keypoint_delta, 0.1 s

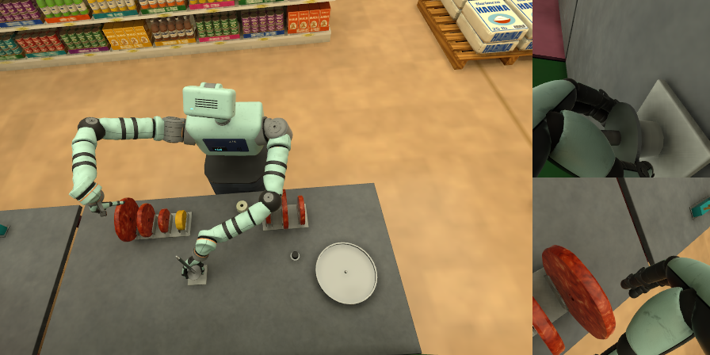R -656 961 463, 32 88 35, -91 39 -15, 81, tips 13 -10 103, 18 89 104, 3 89 105. L -374 1211 261, 11 89 -44, 97 0 23, 43, tips 14 -15 104, 20 -76 107, 6 -64 105. Base. Camera 2051, -6 86 51, 100 6 0

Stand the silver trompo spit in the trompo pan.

R500500501t500500500 L499486505486497490515497498t499487498i500501500m500509498 B500500500
